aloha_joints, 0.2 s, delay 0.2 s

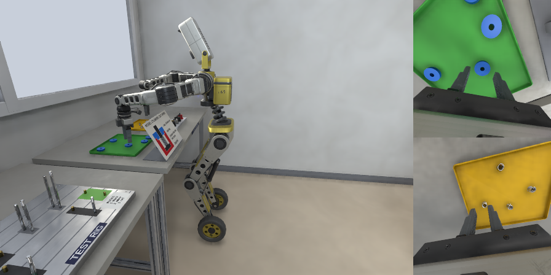R joints 91 19 -99 80 -87 82 -120, 492 -63 74, -1 0 -100, -2 100 0, 26. L joints 83 74 -93 99 -94 81 -110, 415 400 49, 0 0 -100, -70 71 0, 52. Torso joints 386. Base. Camera -151 1414 449, 12 -93 -34, -99 -13 0
[1.440, 1.293, -1.616, 1.727, -1.633, 1.409, -1.921, 0.48, 1.591, 0.337, -1.723, 1.404, -1.521, 1.435, -2.099, 0.24, 0.386, 0.000, 0.000, 0.000]

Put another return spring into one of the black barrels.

[1.440, 1.293, -1.615, 1.726, -1.632, 1.408, -1.922, 0.48, 1.540, 0.295, -1.743, 1.327, -1.559, 1.384, -2.139, 0.24, 0.386, 0.000, 0.000, 0.000]
